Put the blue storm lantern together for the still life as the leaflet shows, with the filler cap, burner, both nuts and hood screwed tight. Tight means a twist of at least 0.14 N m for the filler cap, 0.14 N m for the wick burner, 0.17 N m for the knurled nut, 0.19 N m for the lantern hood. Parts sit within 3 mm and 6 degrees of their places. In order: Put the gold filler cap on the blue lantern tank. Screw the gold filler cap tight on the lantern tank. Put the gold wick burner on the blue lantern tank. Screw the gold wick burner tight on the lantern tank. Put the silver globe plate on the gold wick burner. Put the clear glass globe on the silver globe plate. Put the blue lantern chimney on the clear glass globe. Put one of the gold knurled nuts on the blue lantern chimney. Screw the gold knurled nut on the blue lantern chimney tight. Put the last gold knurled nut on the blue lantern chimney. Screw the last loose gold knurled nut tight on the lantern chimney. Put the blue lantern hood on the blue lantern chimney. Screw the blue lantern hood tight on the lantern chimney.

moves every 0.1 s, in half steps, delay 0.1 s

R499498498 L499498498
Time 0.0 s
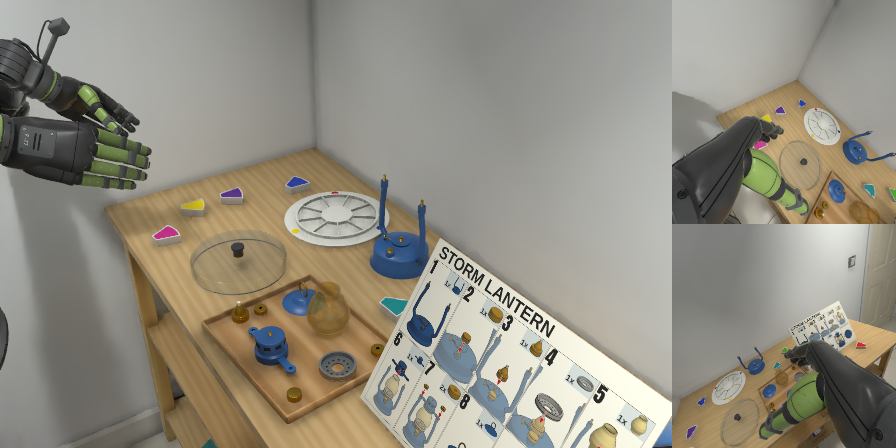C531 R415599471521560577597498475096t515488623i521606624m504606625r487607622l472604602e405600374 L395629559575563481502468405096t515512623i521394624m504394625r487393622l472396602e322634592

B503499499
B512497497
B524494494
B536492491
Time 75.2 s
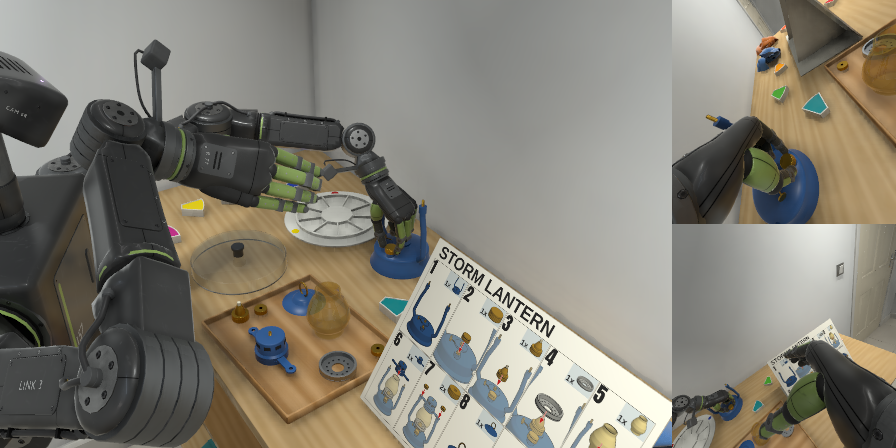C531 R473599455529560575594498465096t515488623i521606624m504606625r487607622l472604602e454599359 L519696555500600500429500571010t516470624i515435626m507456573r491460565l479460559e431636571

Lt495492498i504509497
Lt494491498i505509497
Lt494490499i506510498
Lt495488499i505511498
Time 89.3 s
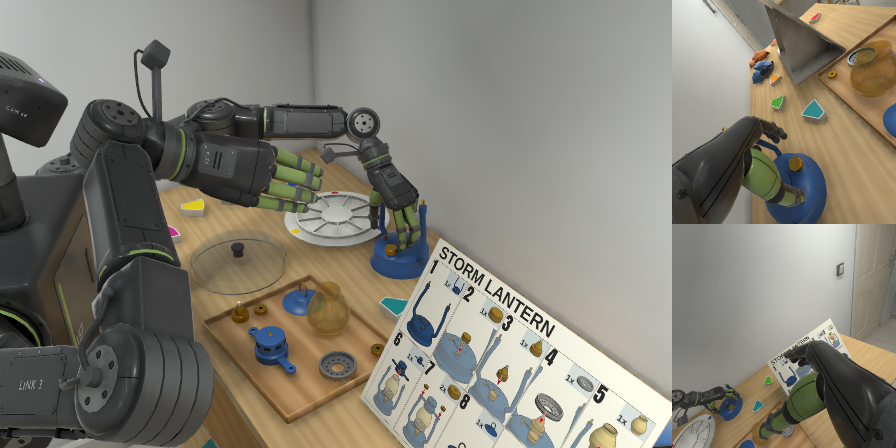C531 R473599455529560575594498465096t515488623i521606624m504606625r487607622l472604602e454599359 L519689556500600500439500579076t515499624i523408626m506407625r491460565l479461560e433635569

Lt500487500i500512500m500512500
Lt500488500i500512500m500512500
Lt500490500i500512500m500506500
Lt500498500i500505500m500505500
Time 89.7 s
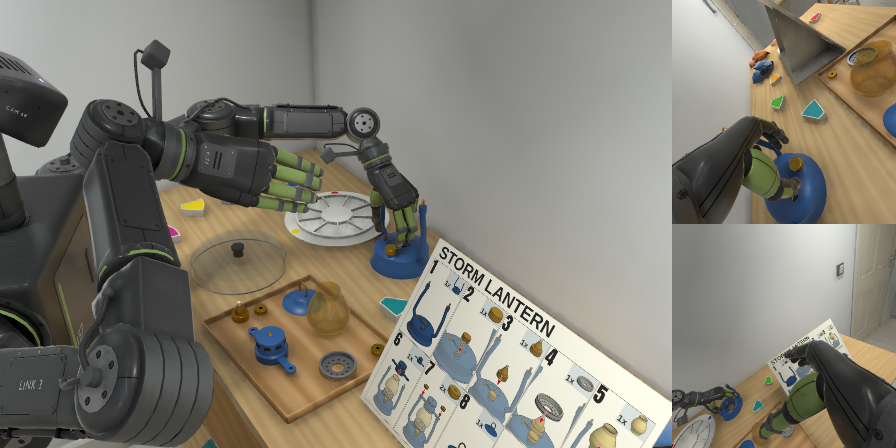C531 R473599455529560575594498465096t515488623i521606624m504606625r487607622l472604602e454599359 L519689556500600500439500579046t515483624i523421625m506424625r491460565l479461560e433635569

Lt500498500i500505500m500503500
Li500501500m500501500
Lt501491498i500505499m500504499r499499499l500499498
Lt501496499i500502499m500503499r499500500l500500499
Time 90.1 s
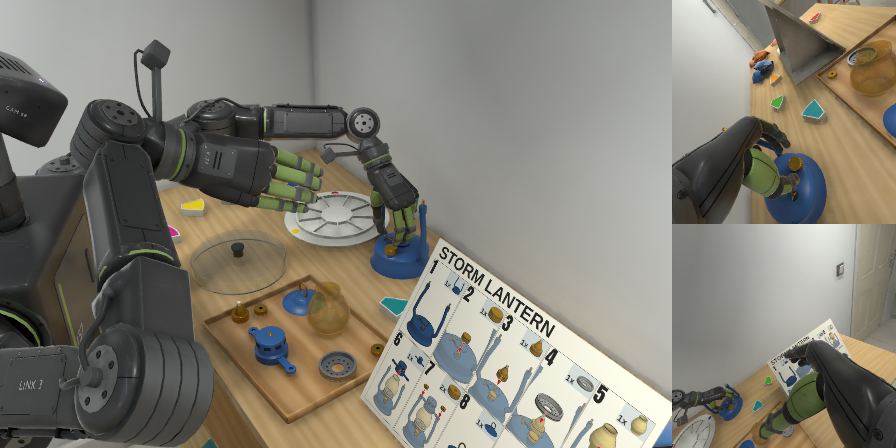C531 R473599455529560575594498465096t515488623i521606624m504606625r487607622l472604602e454599359 L519689556500600500439500579038t515480624i523427625m506427625r491460565l479461560e433635569

Lt501489498i500506499m500507499r500499498l500500498
Lt500503501i500499501m500499501r500500501l500500501
hold
L498498499500498500500
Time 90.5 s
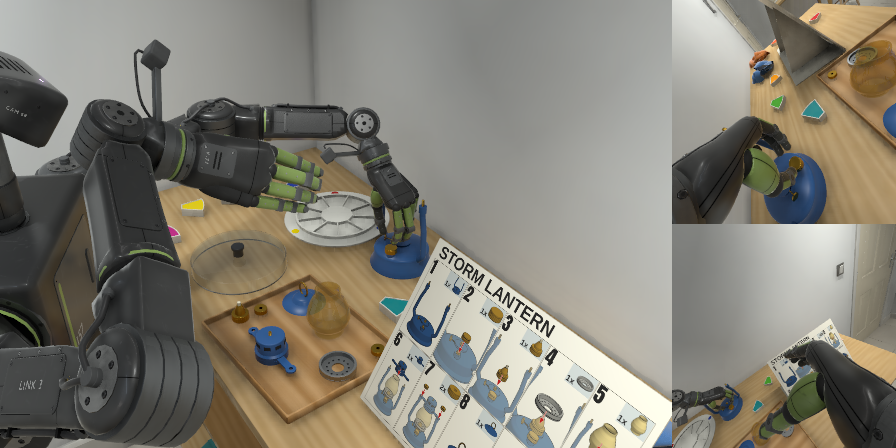C531 R473599455529560575594498465096t515488623i521606624m504606625r487607622l472604602e454599359 L519689556500600500439500579026t516472623i523431625m506432624r490460564l478461558e433635569

L498500499500486500500
Re500500500 L497500498500472500500e479490514
L498500496500466500500
L500500497500466500500
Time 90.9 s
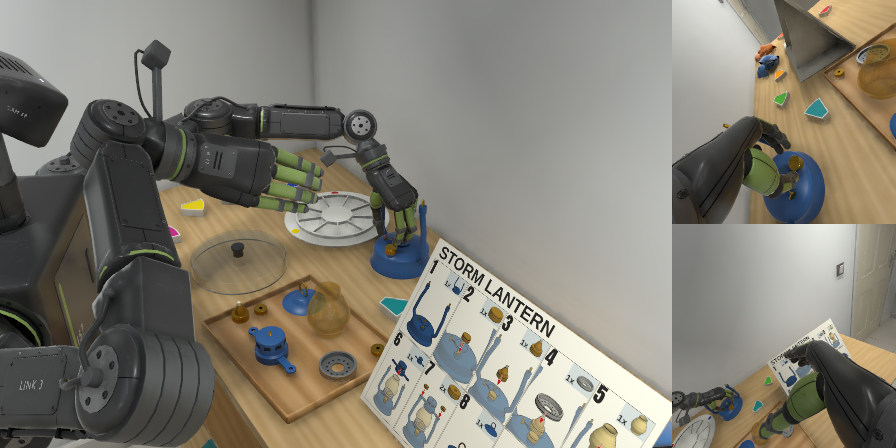C531 R473599455529560575594498465096t515488623i521606624m504606625r487607622l472604602e454599359 L519689556500600500431500572034t515478624i523428626m506429625r490460566l478461560e430634571

L500502497500466500500
L498502499501464498500
L500502497501464498500
L500502497500464500500
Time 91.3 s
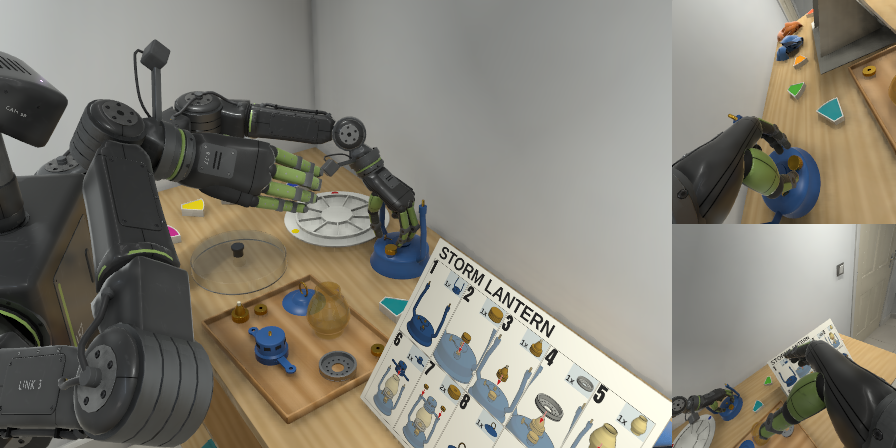C531 R473599455529560575594498465096t515488623i521606624m504606625r487607622l472604602e454599359 L519690556500600500414500551034t515478624i523428626m506429625r490460566l478461560e425632574

L498504496500466500500e492486504
L498504496500470500500
L497510498500476500500
L496516499500486500500
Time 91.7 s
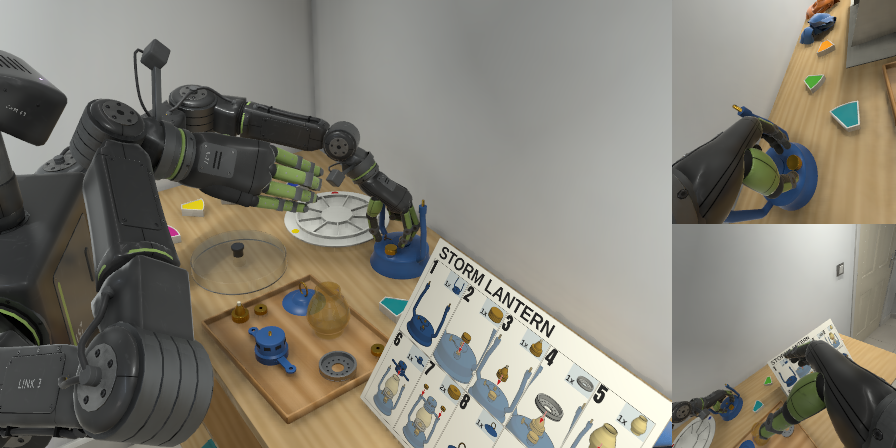C531 R473599455529560575594498465096t515488623i521606624m504606625r487607622l472604602e454599359 L519692556500600500404500528034t515478624i523428626m506429625r490460566l478461560e423629575

L497518500500494500500
L496518499
L497510498
hold
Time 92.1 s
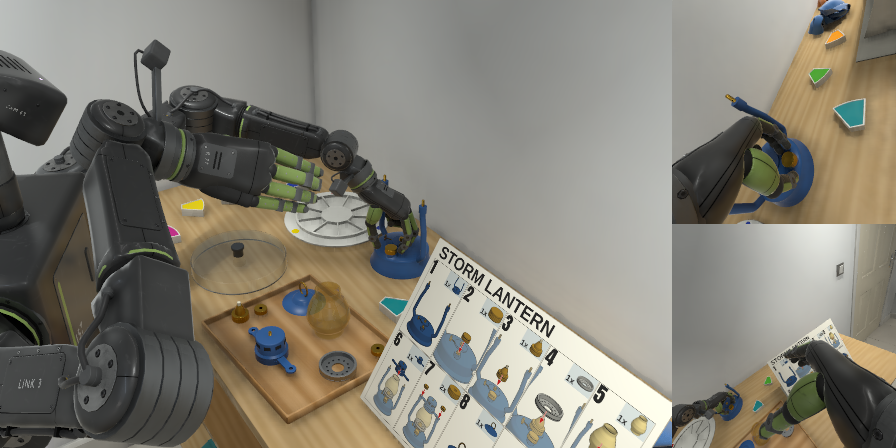C531 R473599455529560575594498465096t515488623i521606624m504606625r487607622l472604602e454599359 L519696556500600500402500522034t515478624i523428626m506429625r490460566l478461560e423630575

hold
Lt500499500i500502500m500501500
Lt500495500i500506500m500505500
hold
Lt500496500i500506500m500505500
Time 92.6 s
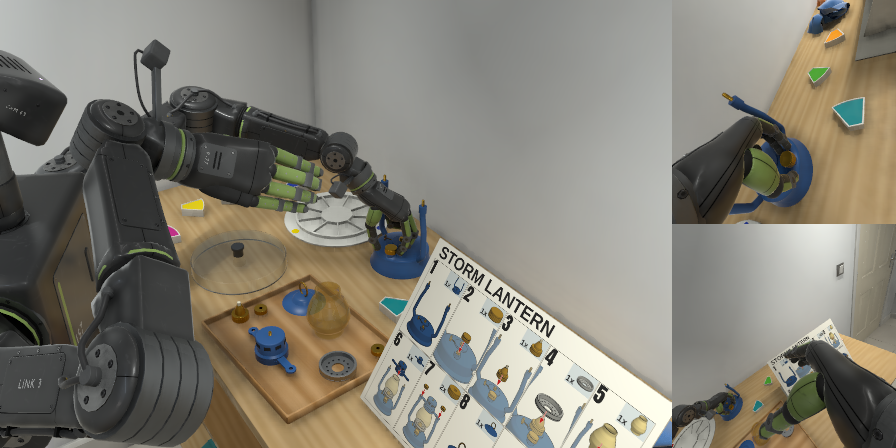C531 R473599455529560575594498465096t515488623i521606624m504606625r487607622l472604602e454599359 L519697556500600500402500522031t515476624i523431626m506430625r490460566l478461560e423630575

Lt500496500i500501500m500505500
Lm500501499
Lt499496500m500500499
Lt499496500
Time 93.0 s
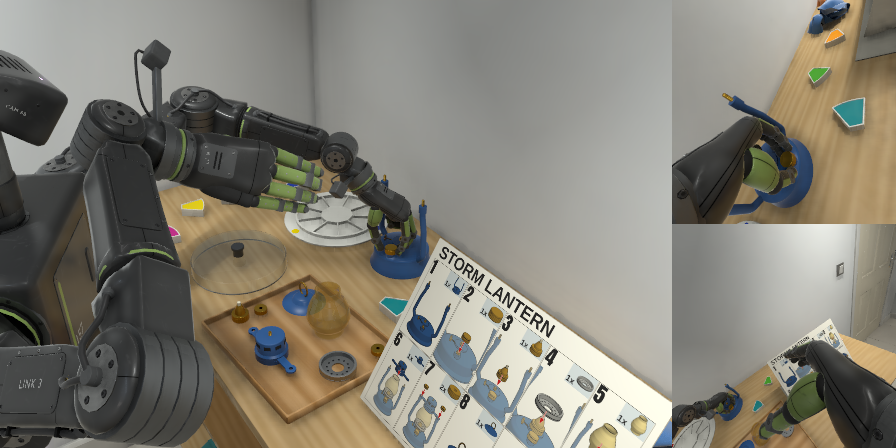C531 R473599455529560575594498465096t515488623i521606624m504606625r487607622l472604602e454599359 L519697556500600500402500522022t516471624i523434626m506434625r490460566l478461560e423630575

Lt500496500
Lt500500499i500502500
Lt501490497i499508498m500506498r500500499l501500499
Lt502480493i499513496m500511496r500500497l501500497
Lt503474490i498515495m500514495
Lt501483494i499510497m500509497r500500497l501500497
Lr500500497l501500498
Ll501500498
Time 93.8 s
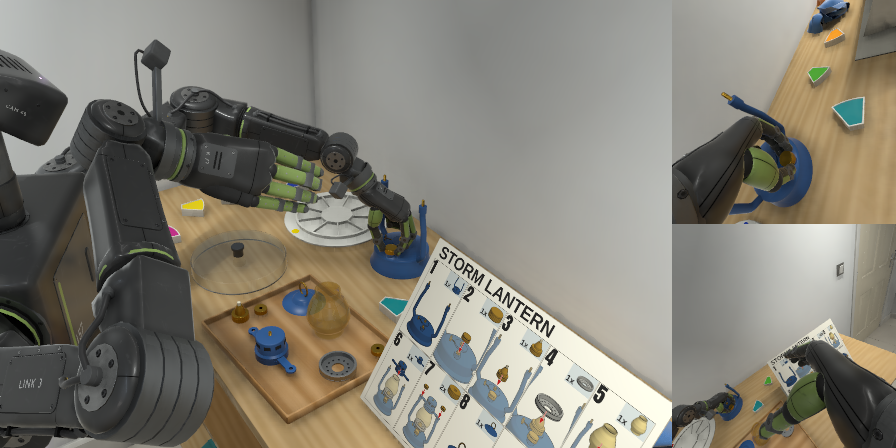C531 R473599455529560575594498465096t515488623i521606624m504606625r487607622l472604602e454599359 L519697556500600500402500522017t516467624i524436625m507434625r490460562l479461556e423630575

Lr500500497l500500498
hold
L500496497r500499497l500500498
L500500497
L498502499
L498504499r500499498l500499499
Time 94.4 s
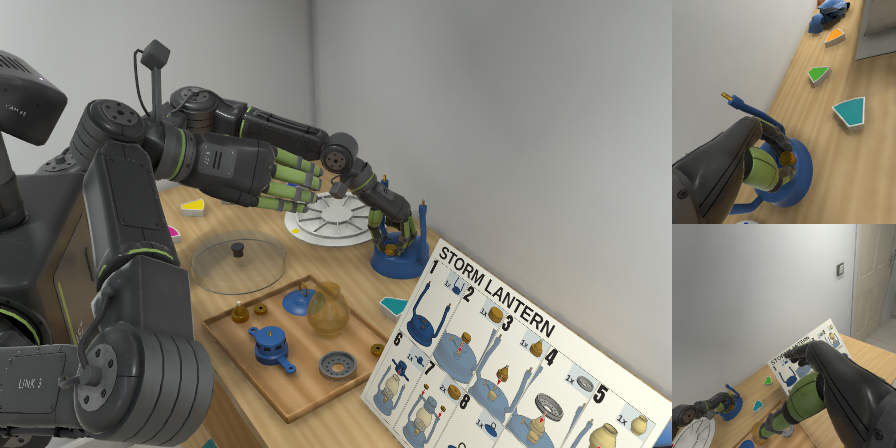C531 R473599455529560575594498465096t515488623i521606624m504606625r487607622l472604602e454599359 L519697556500600500402500522017t515467624i524436625m507435625r490459558l479460553e423630575

L498506499500504500500
L498506499500508500500t502481493r500499499l500499499
L498506499502514501500t502478492i498510497m499509497r499498499l500499499
L498506499502516501500t502476490i498511496m499510496l500499499
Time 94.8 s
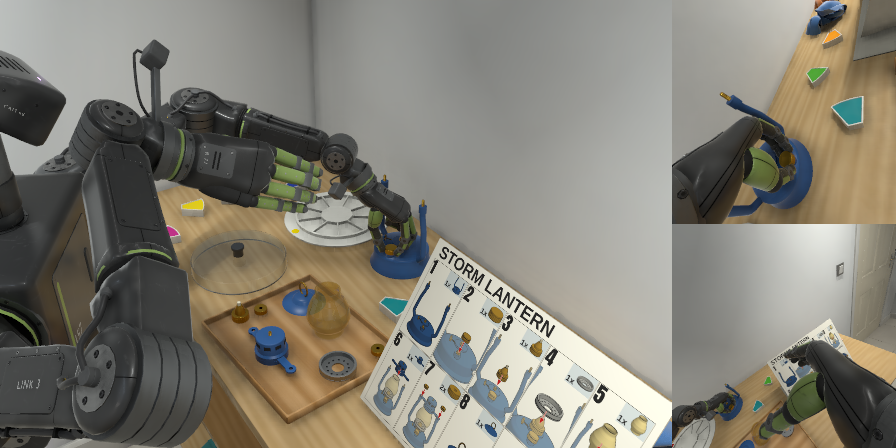C531 R473599455529560575594498465096t515488623i521606624m504606625r487607622l472604602e454599359 L519697556501600500403501524016t516467624i524437625m507436624r490458556l478459552e423631575

L497506498500518500500t502474490i498512496m499511496
L497506498499518502500m500510496
L498506499500518503500t500475489
L497506498502518501500
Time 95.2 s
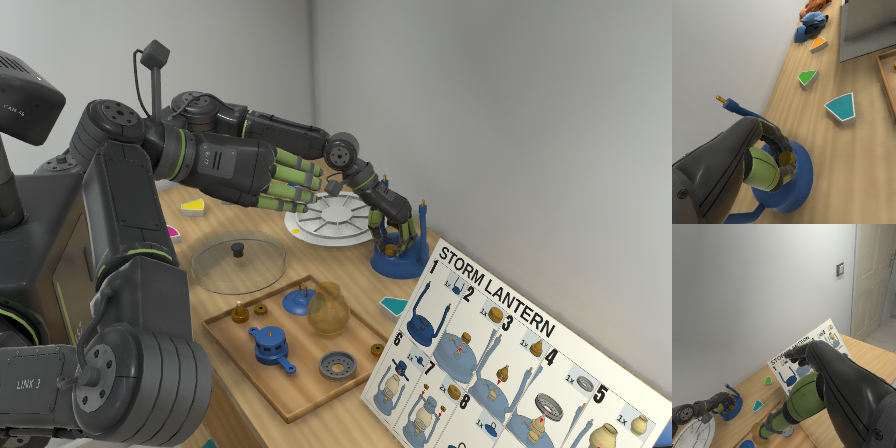C531 R473599455529560575594498465096t515488623i521606624m504606625r487607622l472604602e454599359 L519697556501600499407501536015t518467624i524437625m505437624r490457556l478458551e424633575

L497506498502518501500
L497506498500518500500
L497504498500518500500
L497506498502518501500t498476490
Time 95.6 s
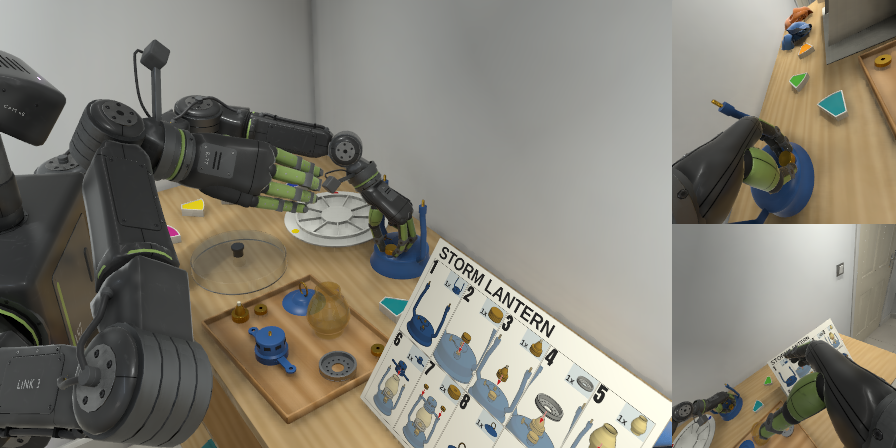C531 R473599455529560575594498465096t515488623i521606624m504606625r487607622l472604602e454599359 L519697556501600500412501548015t518466623i524437625m506437624r490457556l478458551e425635574

L498506496502520501500
L498504496500520503500
L497506498500518503500
L497506498500518500500t496476490m500509497
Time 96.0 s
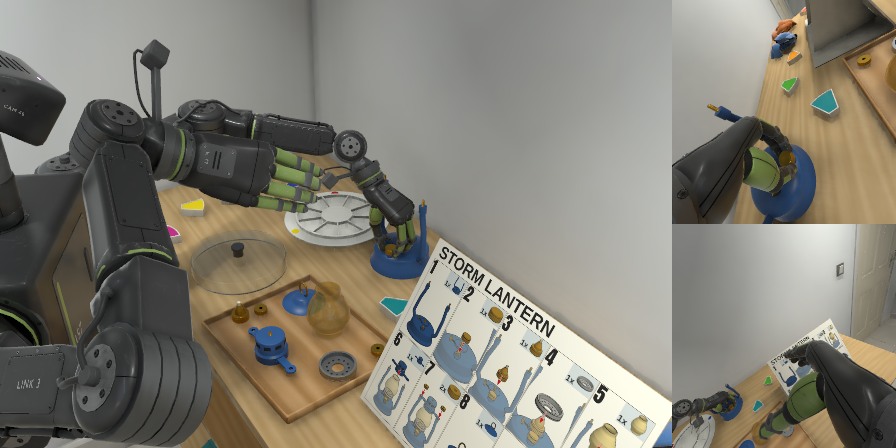C531 R473599455529560575594498465096t515488623i521606624m504606625r487607622l472604602e454599359 L519697556500600500419500559015t519466623i524436625m506437624r490457556l478458551e428636573

L495504496500516500500
L496506495502512501500
L496506495502510501500
L496504495500508500500t494476490
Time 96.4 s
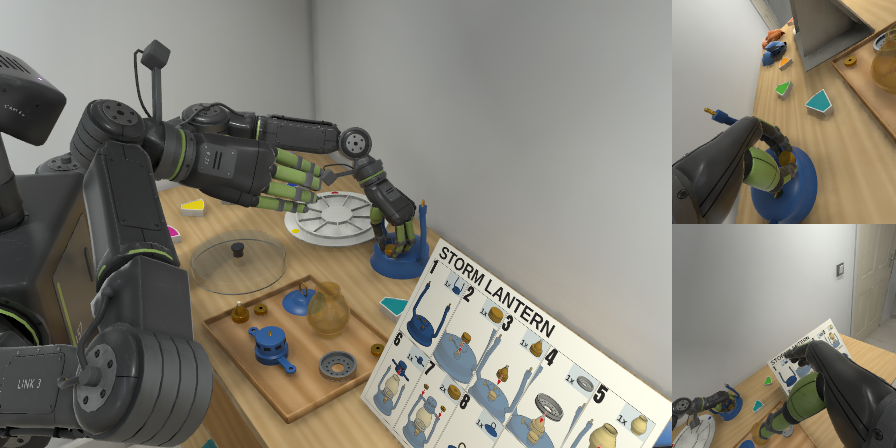C531 R473599455529560575594498465096t515488623i521606624m504606625r487607622l472604602e454599359 L519698556500600500425500566015t519466623i524436625m506437624r490457556l478458551e429637572

L496506495500508500500
L496506495500508503500
L498506496500508503500
L498506496502508501500
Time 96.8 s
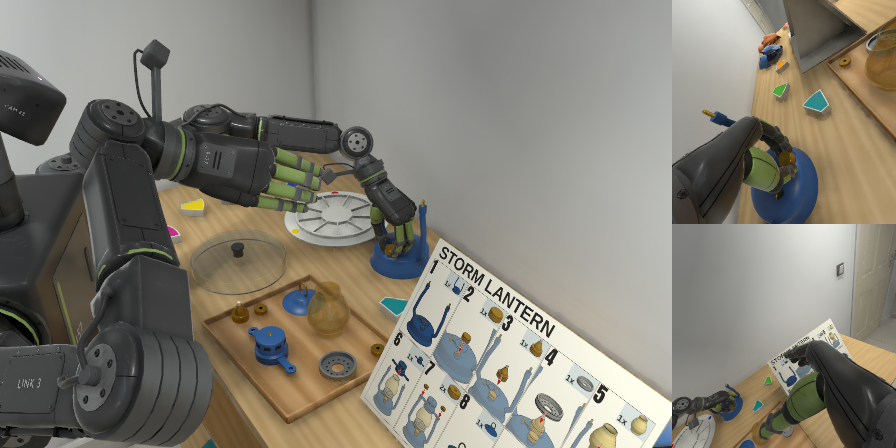C531 R473599455529560575594498465096t515488623i521606624m504606625r487607622l472604602e454599359 L519698556500600500429500570015t519466623i524436625m506437624r490457556l478458551e431638571

L495506496502508501500t493476490
L495506496500508500500
L496504495500508500500
L498504496502508501500
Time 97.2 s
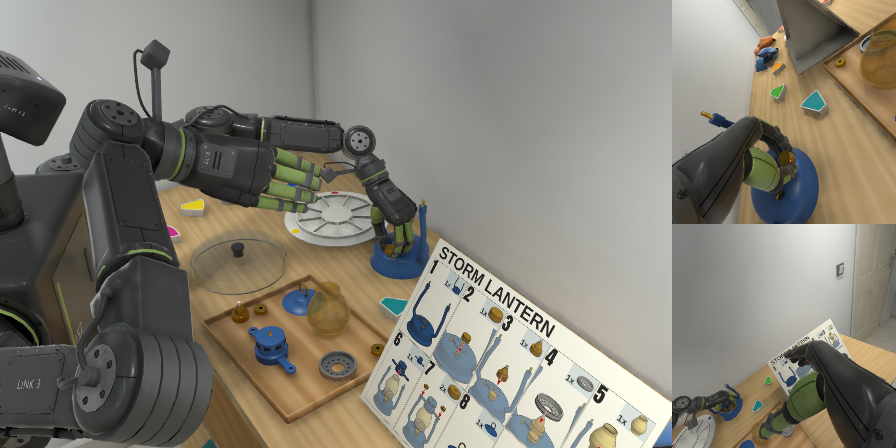C531 R473599455529560575594498465096t515488623i521606624m504606625r487607622l472604602e454599359 L519698556501600500431501573015t518466623i524436625m506437624r490457556l478458551e431638570

L498506496502508501500
L498504496500508500500t492476490
L497504498500508500500
L498506496502508501500
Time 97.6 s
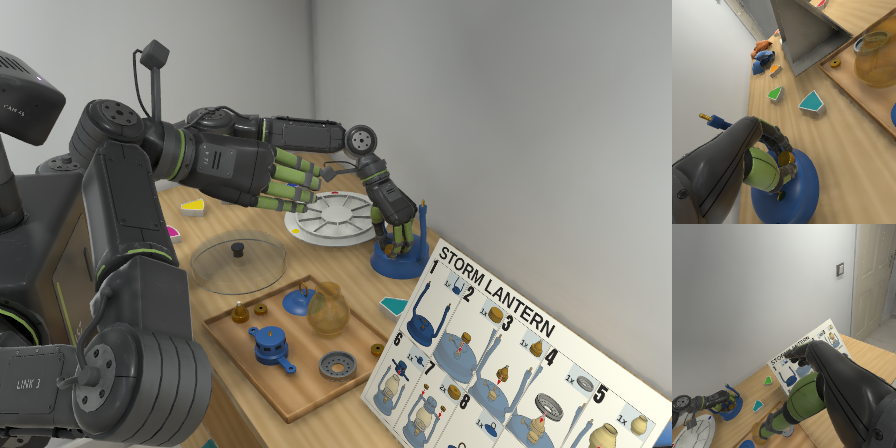C531 R473599455529560575594498465096t515488623i521606624m504606625r487607622l472604602e454599359 L519698556501600500435501576015t518466623i524437625m505437624r490457556l478458551e432639569

L498504496502508501500
L498504499500508500500t491476490i498511496
L500504497500512500500
L500504497502516501500
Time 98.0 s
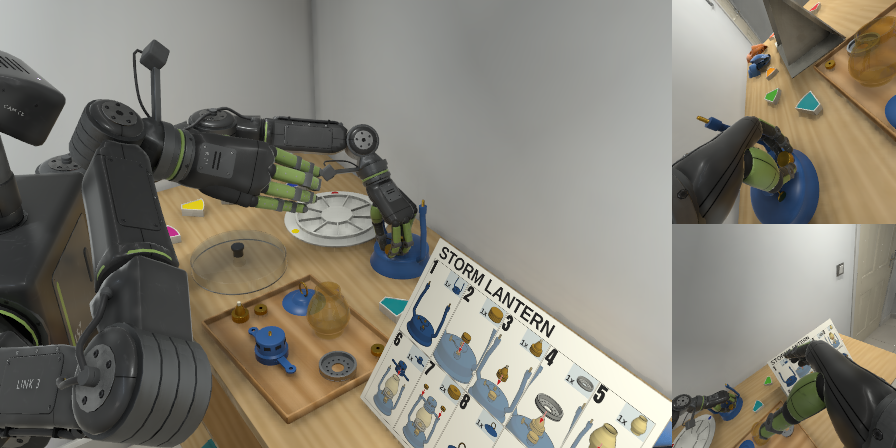C531 R473599455529560575594498465096t515488623i521606624m504606625r487607622l472604602e454599359 L519698556500600500438500578014t517466623i524438625m505436624r490457556l478458551e433639569

L500506497502514501500
hold
hold
L498504496500502500500
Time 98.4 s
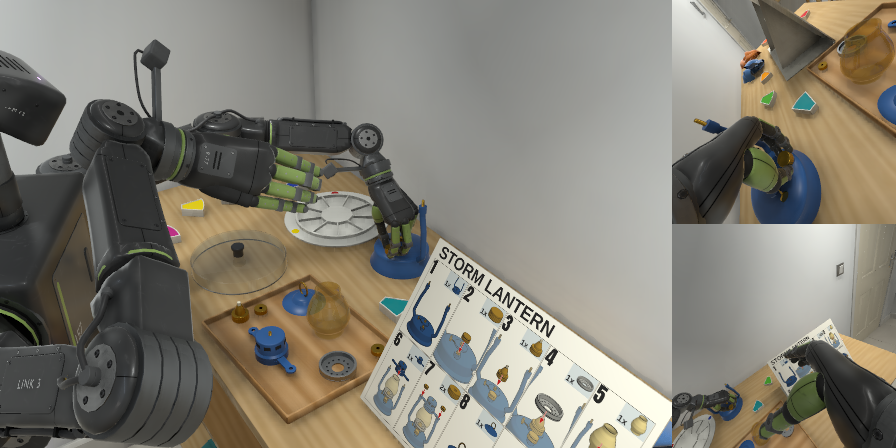C531 R473599455529560575594498465096t515488623i521606624m504606625r487607622l472604602e454599359 L519698556500600500444500583014t512466623i524438624m505436624r490457556l478458551e435640567

L498502496t499477491i498510497m501510496
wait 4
Lt500476490
hold
hold
hold
Lt501476490i497511496
hold
hold
Lt502476490
hold
hold
L498498499500500500500
Lt503476490
hold
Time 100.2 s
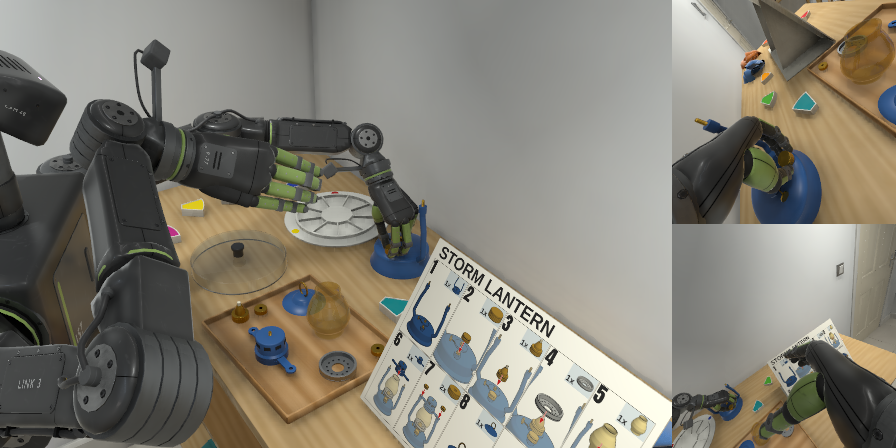C531 R473599455529560575594498465096t515488623i521606624m504606625r487607622l472604602e454599359 L519698556500600500444501583015t513466623i524437625m506436624r490457556l478458551e435640567

hold
Lt502483494i498508497m500507497
Lt500495498i499503499m500502499
Lt500501500i500499500m500499500
Lt500503500i500497500m500497500
Lt500506500i500495500m500495500
Lt501509501i499493501m500493501r500501502l500501501
Lt502510501i499495501m500495501r500502506l501502505
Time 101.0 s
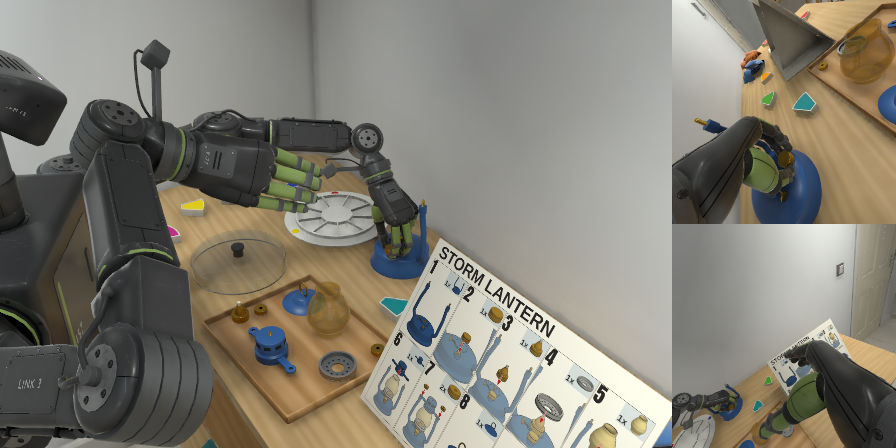C531 R473599455529560575594498465096t515488623i521606624m504606625r487607622l472604602e454599359 L519698556500600500444500583023t513470623i524433625m506431624r490457556l478458551e435640567

Lt502509501i500498500m500499500r500501504l501501504
L497498498500498500500t502507501m500502500r500501506l501502504
L497494498500490500500r500501505l501502503
L498492496500478500500l501501503
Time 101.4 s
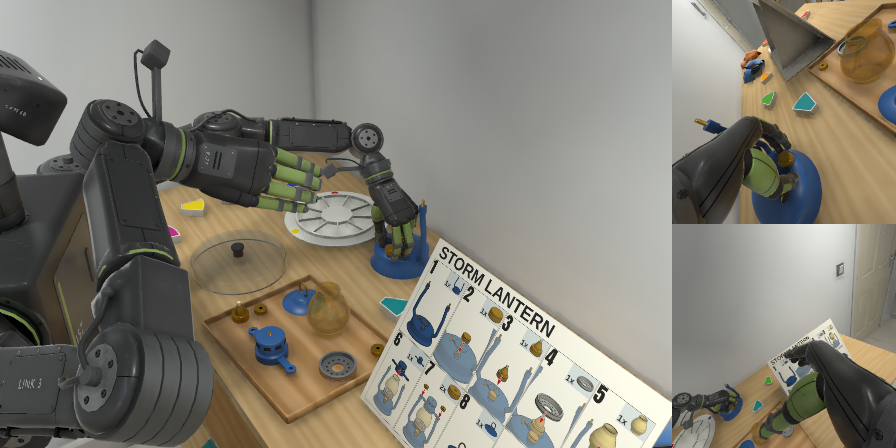C531 R473599455529560575594498465096t515488623i521606624m504606625r487607622l472604602e454599359 L519698556500600500443500582035t515479624i524430625m506429625r490459561l478460555e435640567

L498490496500470500500t500499500
L498492496500464500500t499496500r500500501
L500492497500462500500r500500501l500499501
L500494497500464500500
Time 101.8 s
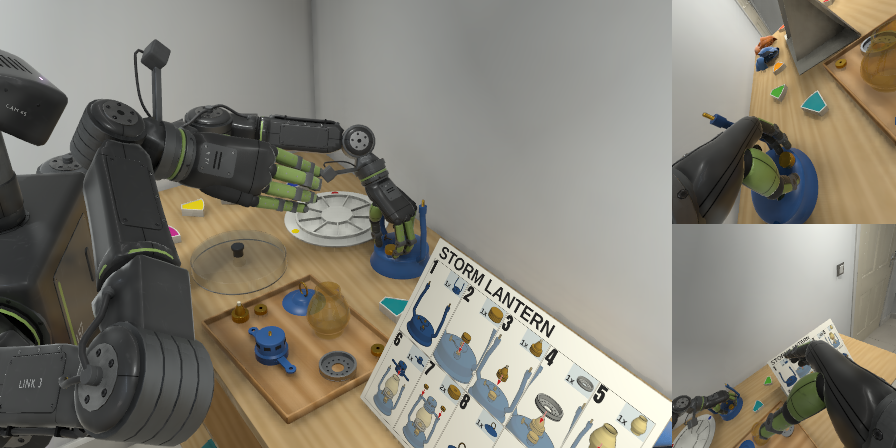C531 R473599455529560575594498465096t515488623i521606624m504606625r487607622l472604602e454599359 L519697556500600500425500566034t515479625i524430625m506430625r490460565l479461558e428637572

L500494497500466500500
L500496497501468498500l500500501
L498496499501472498500e488482509
L498496499498476499500
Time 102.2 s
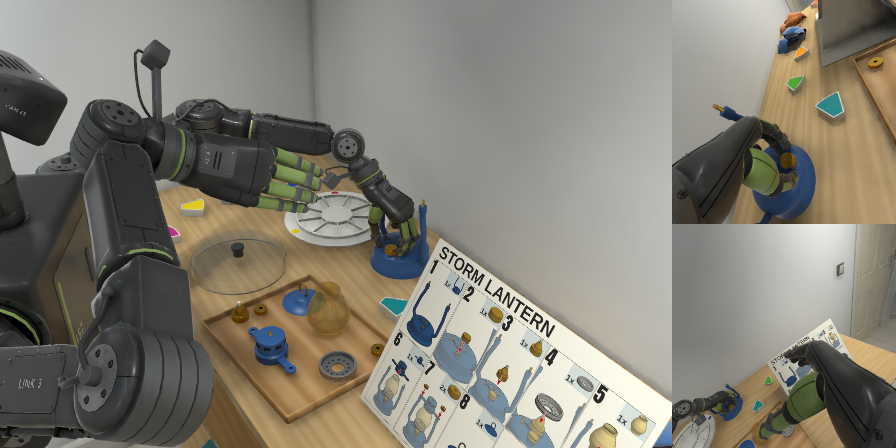C531 R473599455529560575594498465096t515488623i521606624m504606625r487607622l472604602e454599359 L519696556500600500412500548033t515477625i524430625m506430625r490460566l479461559e425636574

L498496499498480499500
L497496498500486500500
L497496498500492500500
hold
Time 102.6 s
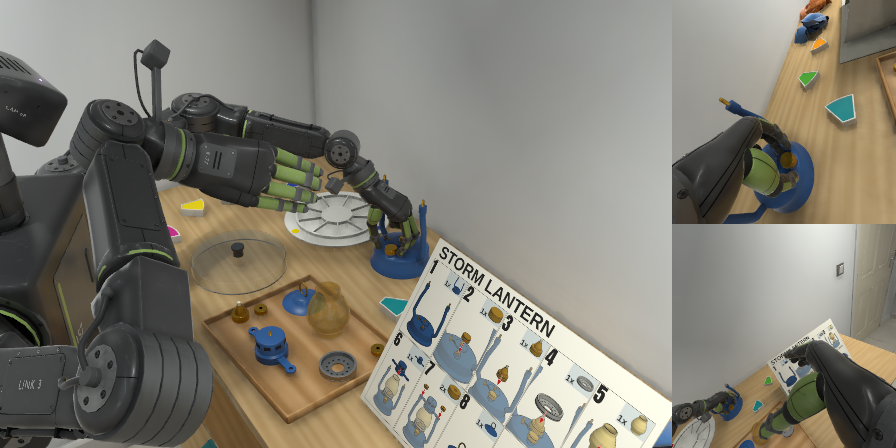C531 R473599455529560575594498465096t515488623i521606624m504606625r487607622l472604602e454599359 L519696556500600499406500534033t515477625i524430625m506430625r490460566l478461560e424633575

hold
Lt500498500
Lt500494500i499504501m501504501
hold
Lt500494500i500505500m500505500
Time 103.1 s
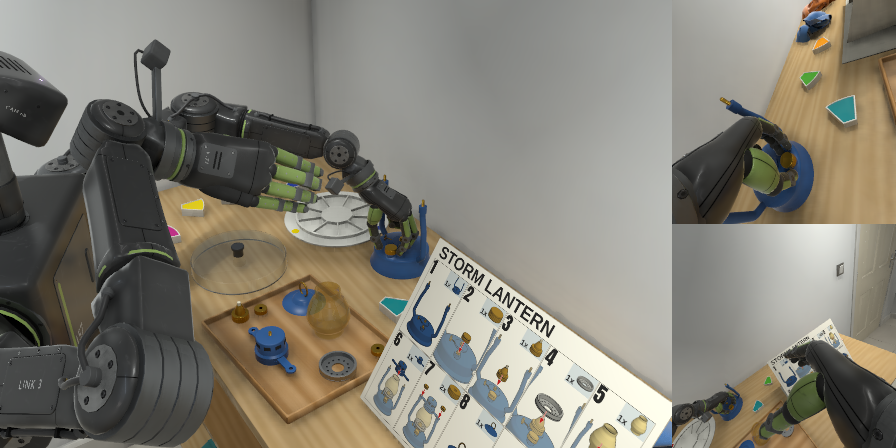C531 R473599455529560575594498465096t515488623i521606624m504606625r487607622l472604602e454599359 L519696556500600499406500533027t515474625i524431626m506432626r490460566l478461560e423633575

Lt500495500i500507500m500506500
Lt500495500i500507500m500501500
Lt500499499i500502499m500502499
Lt501487496i499506498m499507497r500500499l500500499
Lt502478492i498510496m499512495r500500497l501500497
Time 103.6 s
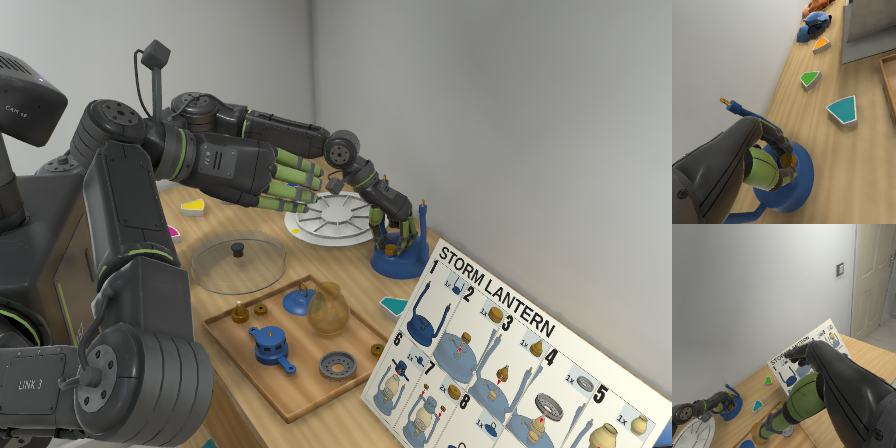C531 R473599455529560575594498465096t515488623i521606624m504606625r487607622l472604602e454599359 L519696556500600499406501533020t515470625i524436626m506434626r490460566l478461560e424633575

Lt502478492i498511496m499512495
Lm500512495r500500497l501499497
Lr500500497l501499497
L498498499
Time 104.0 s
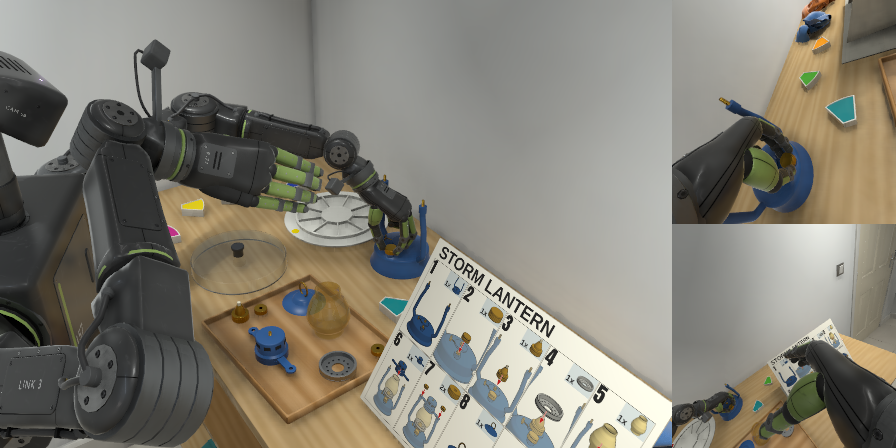C531 R473599455529560575594498465096t515488623i521606624m504606625r487607622l472604602e454599359 L519696556500600499406500533017t515468624i524437625m506436625r490460561l479460555e423633575

L498500499502500501500r500500497l500500498
L498502499
L498504499r500499497l500500498
L498504499500504500500t502478492i498512496l500499498
L498504499500508500500t503475491i498513496m500513495r500499498
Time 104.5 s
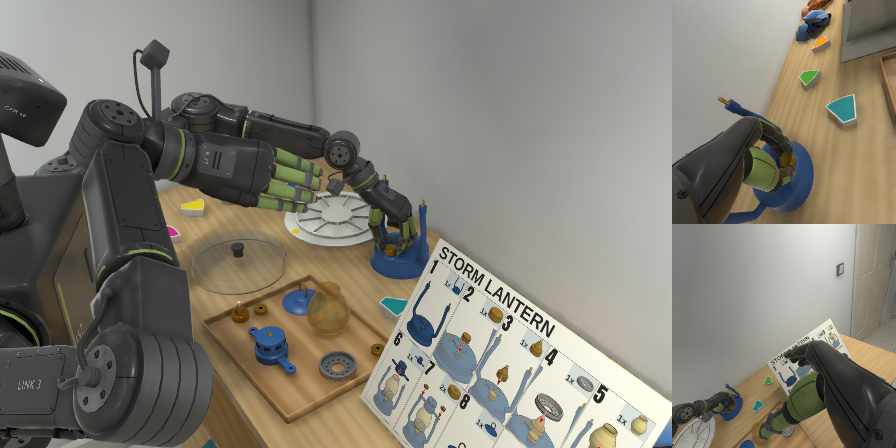C531 R473599455529560575594498465096t515488623i521606624m504606625r487607622l472604602e454599359 L519697556500600500406500533017t515468624i524437625m506436625r490459558l479460553e424634575

L498504499500512500500t503472489i497514495m499515494r500499498l500499499
L497504498500516500500t503471488i497515495l500499499
L497504498500516500500r500499499
L497502498500516500500r500499499
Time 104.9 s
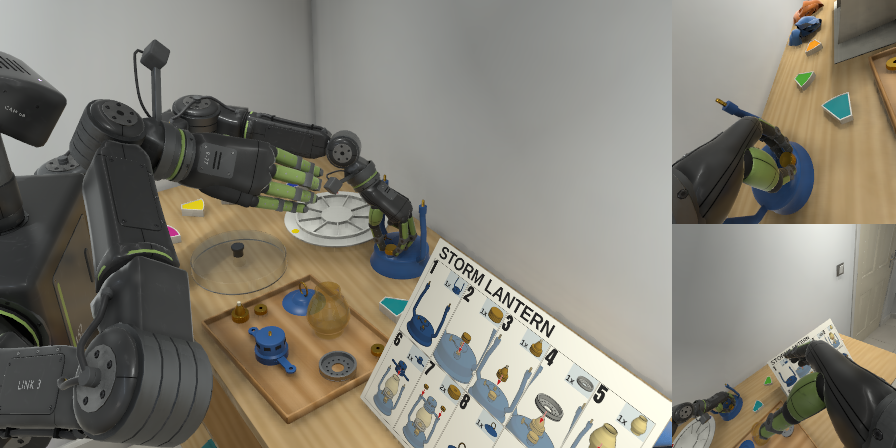C531 R473599455529560575594498465096t515488623i521606624m504606625r487607622l472604602e454599359 L519697556500600500409500541015t516468624i524437625m505437625r490458556l478459551e424635575

L497502498502516501500
L498502496502516501500
L498504496500518500500t500471488m501512495
L496504495500518500500
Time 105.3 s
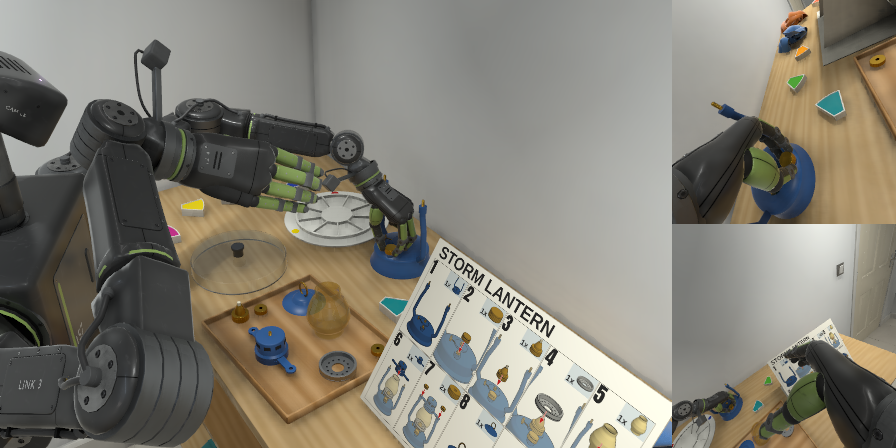C531 R473599455529560575594498465096t515488623i521606624m504606625r487607622l472604602e454599359 L520697556501600500415500552014t518468624i524438625m505439624r490457556l478458551e426637574

L495504496500516503500
L495504496500516503500t497471487
L495504496502516501500
L495504496500512500500
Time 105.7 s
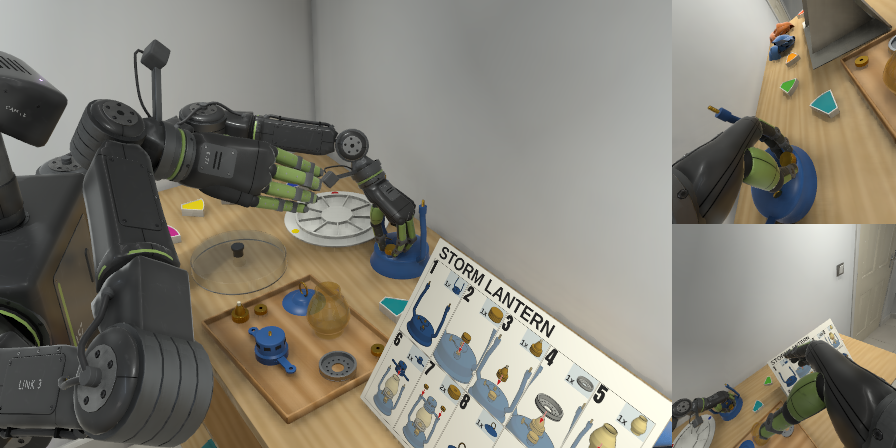C531 R473599455529560575594498465096t515488623i521606624m504606625r487607622l472604602e454599359 L520697556500600500420500560015t519468624i524438625m505438624r490457556l478458551e428637573

L497504498499508502500
L498504496500506503500t495472488
L496504495502506501500
L497504498502506501500
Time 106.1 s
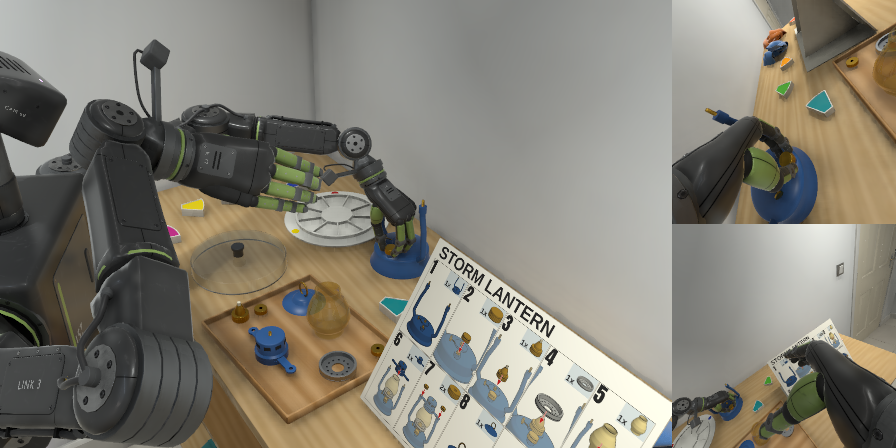C531 R473599455529560575594498465096t515488623i521606624m504606625r487607622l472604602e454599359 L519697556500600499424501565014t519467624i524438625m505438625r490457556l478458551e429638572

L497504498502508501500
L497504498500508500500t493472488
L497506498500506500500
L497504498502506501500
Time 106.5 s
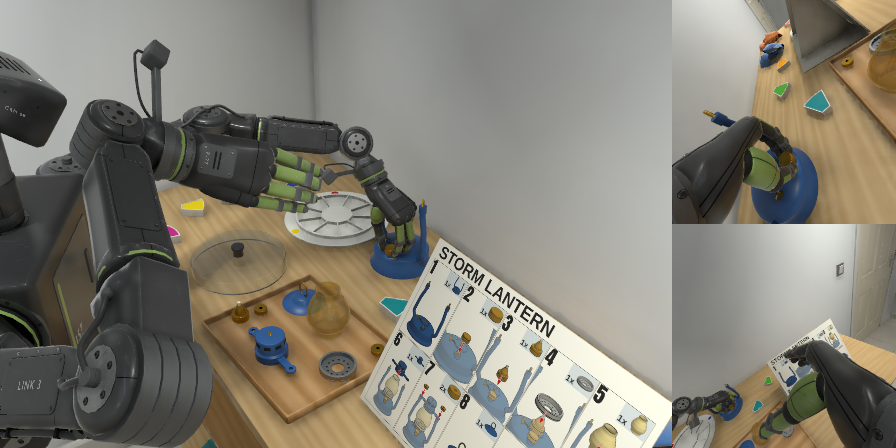C531 R473599455529560575594498465096t515488623i521606624m504606625r487607622l472604602e454599359 L519697556501600500427501568014t519467624i523438625m505438625r490457556l478458551e430639571

L498498499500498500500
Lt492472487
L498498499
hold
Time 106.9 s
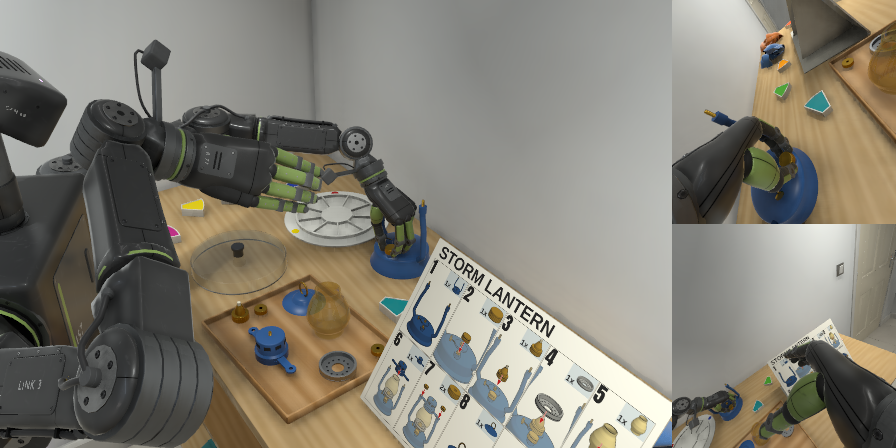C531 R473599455529560575594498465096t515488623i521606624m504606625r487607622l472604602e454599359 L519697556501600499426501568014t519467624i524438625m505438625r490457556l478458551e429639571

Lt491472488
Lt496484494i499508497m500507497
Lt499498500i500501500m500501500
Lt500502500i500498500m500498500
Lt499504500i500496500m500496500
Lt498509500i500491500m500491500r500501502l500501501
Lt497510500i500491500m501491500r500501504l501502503
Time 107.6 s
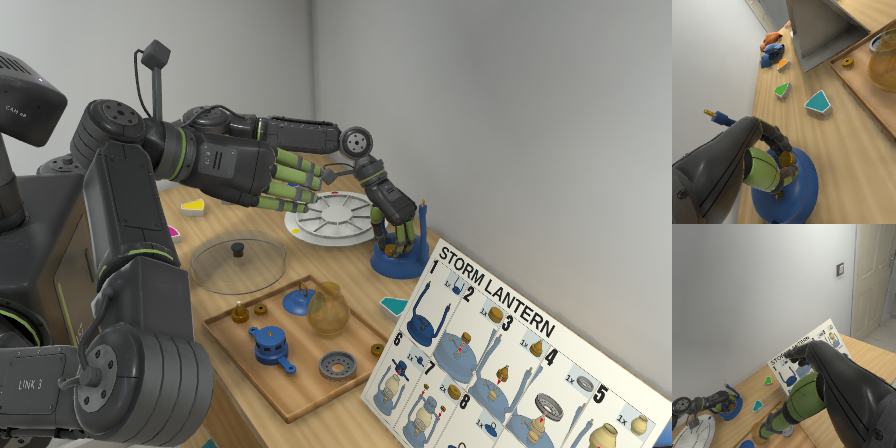C531 R473599455529560575594498465096t515488623i521606624m504606625r487607622l472604602e454599359 L520697556501600500427501568022t519471624i524434625m505435625r490457556l478458551e429639571

Lt497507500i500496500m501495500l501502506
Lt498502500r500501506l501501504
L498490496
L500476497r500501505l500500502
